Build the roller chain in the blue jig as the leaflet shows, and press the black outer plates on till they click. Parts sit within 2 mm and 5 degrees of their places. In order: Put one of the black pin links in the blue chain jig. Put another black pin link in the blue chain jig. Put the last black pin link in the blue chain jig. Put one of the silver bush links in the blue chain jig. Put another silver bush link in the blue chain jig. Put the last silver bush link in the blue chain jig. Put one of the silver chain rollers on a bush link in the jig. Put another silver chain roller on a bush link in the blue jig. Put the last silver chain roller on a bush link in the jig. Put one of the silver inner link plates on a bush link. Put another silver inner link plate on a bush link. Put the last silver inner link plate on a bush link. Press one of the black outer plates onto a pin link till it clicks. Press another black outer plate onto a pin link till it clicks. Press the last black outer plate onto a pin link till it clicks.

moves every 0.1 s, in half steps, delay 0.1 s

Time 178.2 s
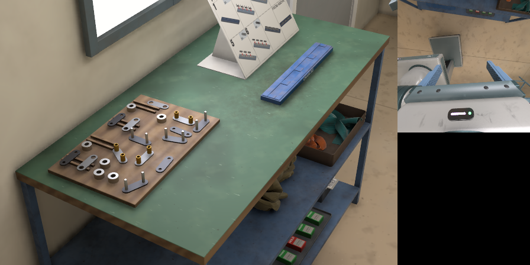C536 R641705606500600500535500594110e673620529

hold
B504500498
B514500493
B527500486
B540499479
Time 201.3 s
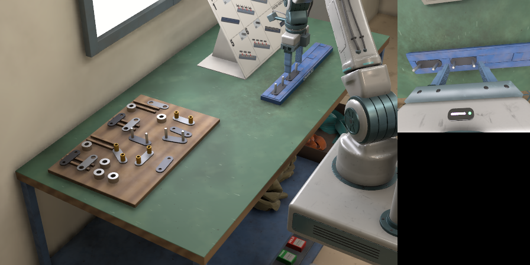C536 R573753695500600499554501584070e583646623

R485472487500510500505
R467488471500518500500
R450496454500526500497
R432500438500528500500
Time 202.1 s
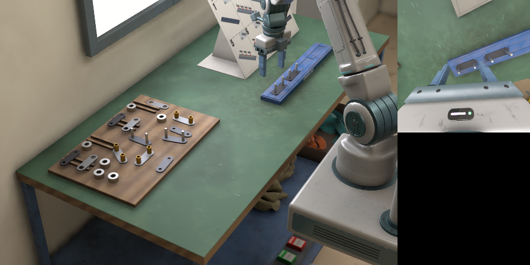C536 R552750676500600499578500563071e573638610

R418500429499530501500
R418500426499530499500
R418500426499528499500
R418498426500528500500
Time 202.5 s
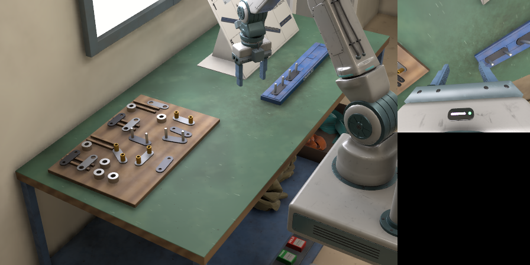C536 R534749660500600499590500544071e566636600

R418500426499530501500
R417500427499530501500
R417500427500530500500
R420500427500530500500
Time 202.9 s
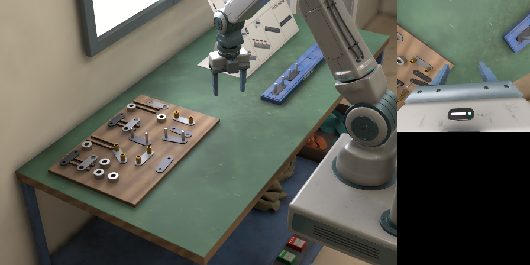C536 R515749642500600498598500521071e556635589

R418500426500530503500
R418500426500530503500
R417500427500530500500
R417504427500530500500
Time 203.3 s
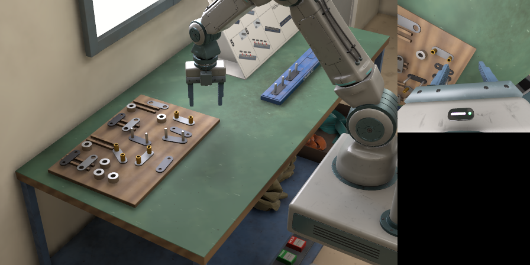C536 R497749626499600498600500498071e549637580

R420510427499528501500
R429514435499528501500
R440520446500528500500
R457518464500522500500
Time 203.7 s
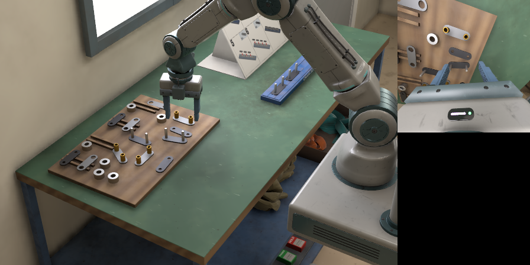C536 R483752613499600498598500480071e543640574

R478512480499514501500
R493504493
R499502499
R499500499501500501500
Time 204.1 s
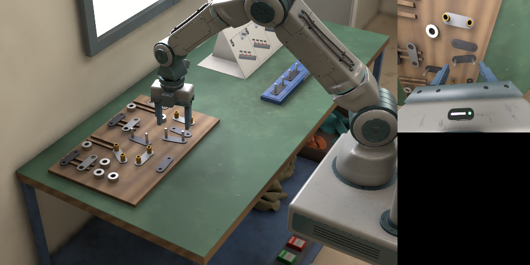C536 R479754609499600497596500471071e539643571

R500500500
R501498501500500500500
hold
R500500500
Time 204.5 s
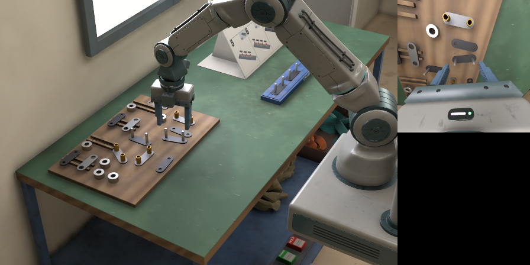C536 R479754609499600498596501471071e539643571

hold
hold
R500510500
R501518499
R501526499
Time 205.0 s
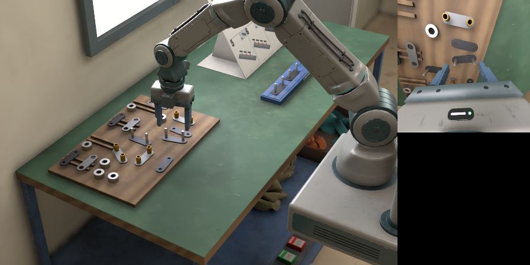C536 R479755609499600498596500471071e538643571

R503526500
R501524501
R500518500
R500512500
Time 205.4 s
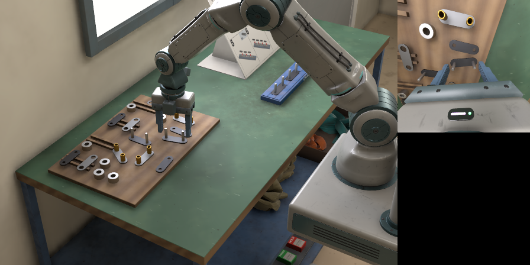C536 R479761609499600498596500471071e536646572

R500506500
hold
hold
R500500500500500500476
hold
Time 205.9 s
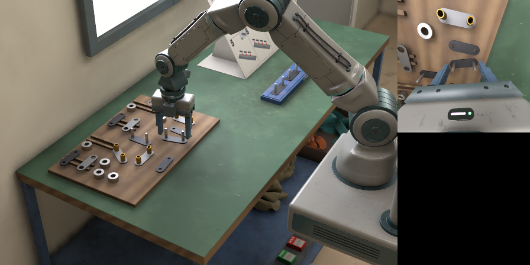C536 R479762609499600498596501471071e536646572

hold
hold
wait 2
R500494500
R501484501
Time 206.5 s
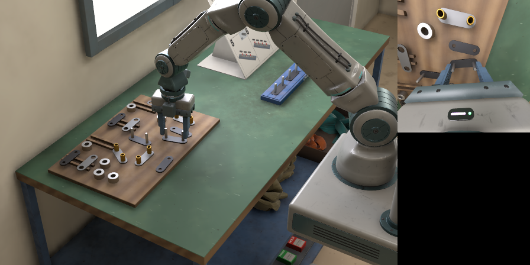C536 R479762609499600498596500471058e536646572

R507464504500496500500
R515446513500492500500
R533436532500486500500
R550440549499478499500
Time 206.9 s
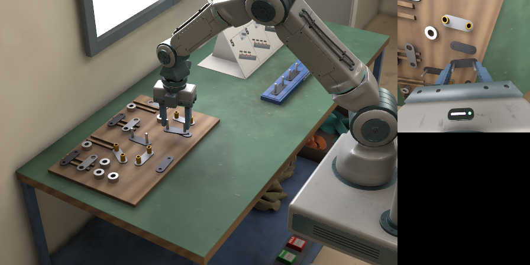C536 R481753611499600498597501475058e539643572

R565458565500474497500
R575476575501474499500
R580490578500476500500
R580496578500476500500
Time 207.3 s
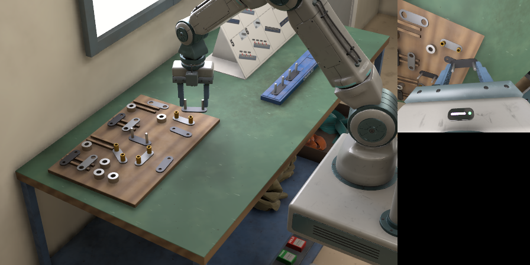C536 R498745628499600498600501495058e551636580

R579500577500474500500
R579500577501474499500
R582500577501476499500
R579498577500476500500
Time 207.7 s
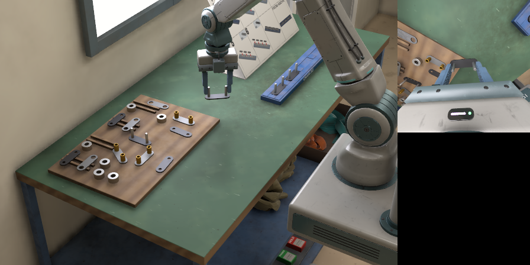C536 R515745644500600498599501514058e558634589

R579498577500474500500
R580500578501474499500
R579500577501474499500
R579500577500476500500
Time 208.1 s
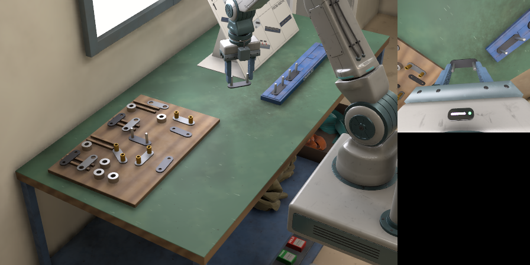C536 R529745659500600499595501531058e563635596

R579500577500476500500
R579500577500474500500
R577498578501474499500
R579500580501474499500e523522547
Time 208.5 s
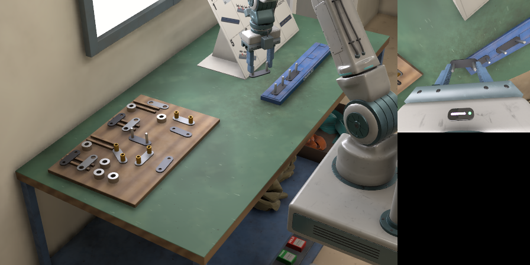C536 R546745675500600498588501548058e569637606

R579500580500476500500
R579500577500476500500
R579500577500474500500
R579500577501474499500
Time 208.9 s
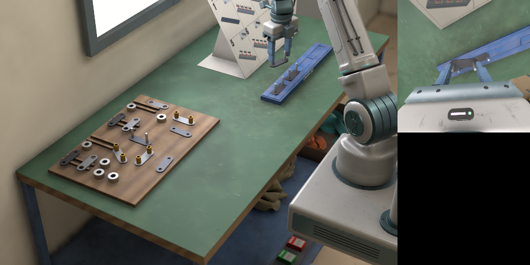C536 R563745693500600499577501563058e575642616

R579504577500474500500
R576510577500476500500
R569522570501476501500
R557534557501476501500
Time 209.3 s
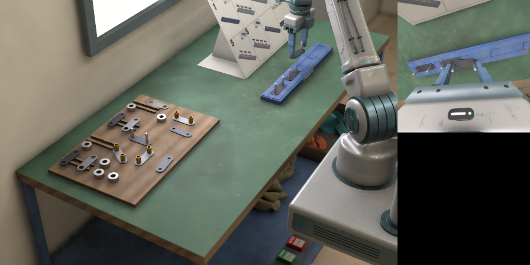C536 R581748711500600499562501578058e586654631

R539540538501480499500
R521538522501488499500
R508526509
R501514501
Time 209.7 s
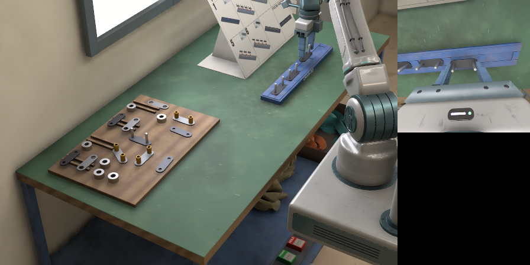C536 R587755716500600499554501584058e589660637

R499506499
R499502499
hold
hold
R500506500490498496500
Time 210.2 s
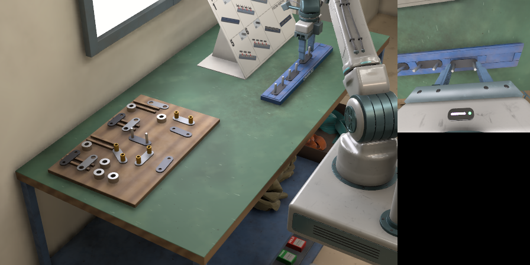C536 R587756716500600499554501584058e589661637

R500512500483498491500
R500514500487500493500
R499510499
R500504497
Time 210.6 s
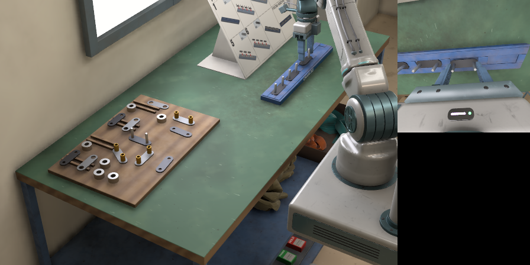C536 R587758717504600491554505584058e588666640

R500504500
R498502504
R498502507
R500502506506500503500
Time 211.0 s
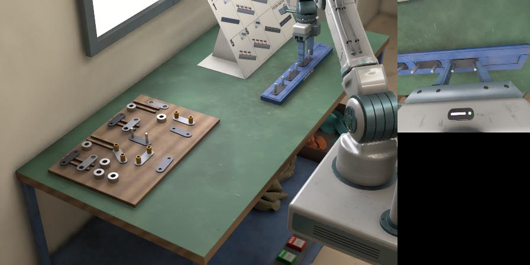C536 R586759717504600491554505584058e587667641

R501502501511498506500
R501502499513500507500
R501502499510500504500
R501500499506500503500
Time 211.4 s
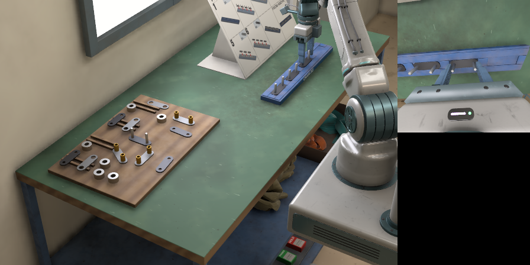C536 R587760717501600497554502584058e589664639

hold
hold
hold
R500500500500500500514
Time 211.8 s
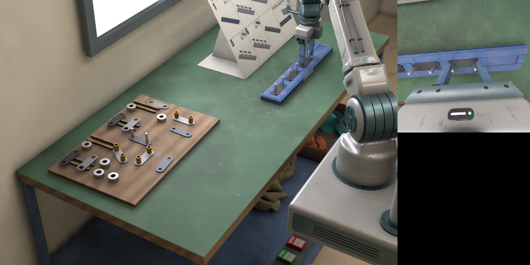C536 R587760717499600499554501584058e589662638

R500500500500500500512
hold
hold
R499496499
R500488500
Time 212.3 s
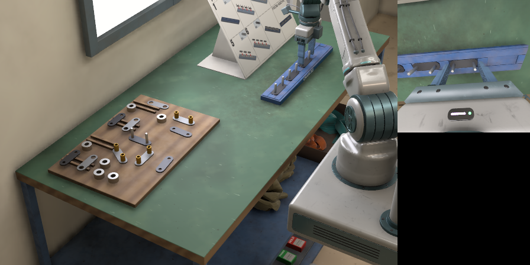C536 R587760717499600499554501584070e589662638

R500472500
R500456500
R496454496500498500500
R492466491500494500500
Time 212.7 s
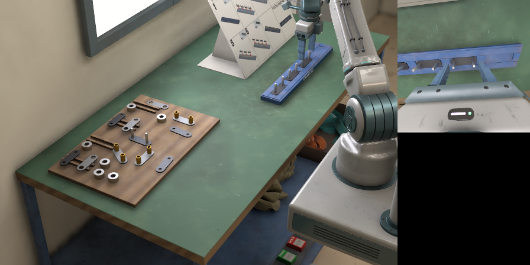C536 R587753717499600500554501584070e590659636

R476482481500488500505
R456494465500480500500
R436498450500474500497
R425498439500472500500
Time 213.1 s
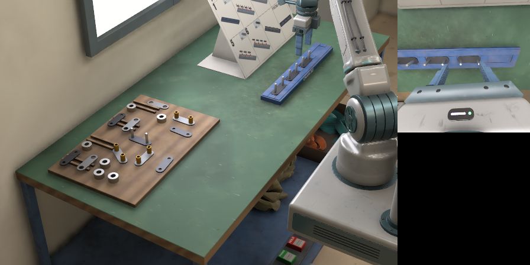C536 R582750713499600500546501589075e588655633

R420500433500474500500
R415500431500474500500
R417500433497474500500
R417500433497472500500
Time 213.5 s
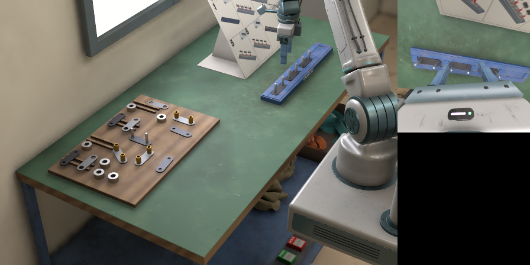C536 R563750697500600500525500597071e580646622

R417500433500472500500
R415498431500474500500
R415498431500474500500
R417502433500472500500
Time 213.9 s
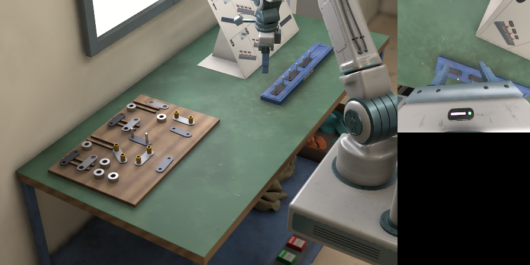C536 R547750684500600500507500600071e576643617

R415500431499472501500
R417500433499474501500
R417500433500474500500
R417500433500474500500
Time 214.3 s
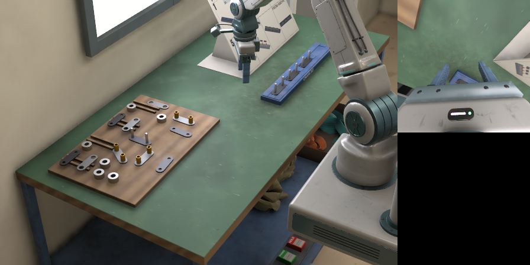C536 R529750670500600500487500599071e570640611

R415500431500472500500
R417500433500472500500
R415500431500472500500
R415500431500474500500
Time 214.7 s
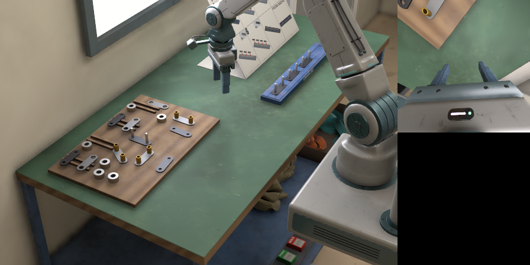C536 R509750653500600500465500594071e561640604

R415500431499474501500
R417500433499474501500e457512478
R417500433500472500500
R415500431500472500500
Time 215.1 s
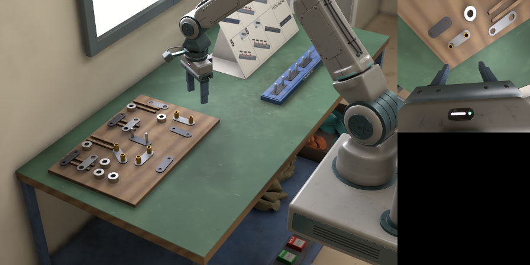C536 R491750639500600499447500585071e552643599

R415502431500474500500
R415500434500474500500
R415502431500472500500
R415506431500472500500
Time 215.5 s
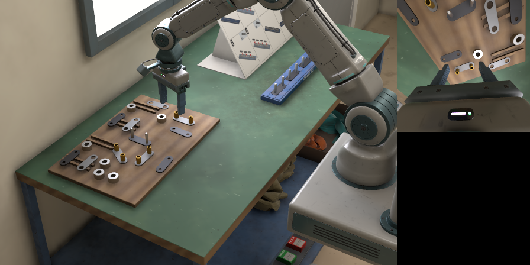C536 R475750626500600500433501574071e545647596

R421512437500474500500
R429520443500474500500
R447522456499476501500
R470516474500482503500
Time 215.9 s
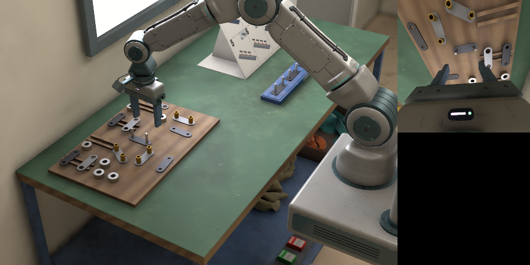C536 R457753611501600499418501558071e533657592

R486508488
R496502496500498500500
hold
hold
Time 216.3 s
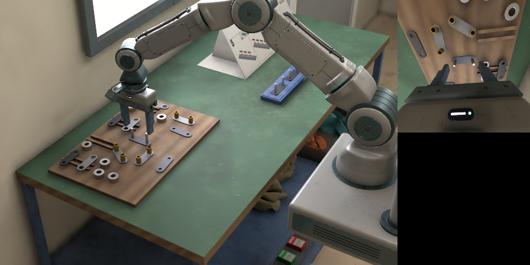C536 R454754608500600499415501553071e532658592

hold
R501506501
R501516501
R501522501
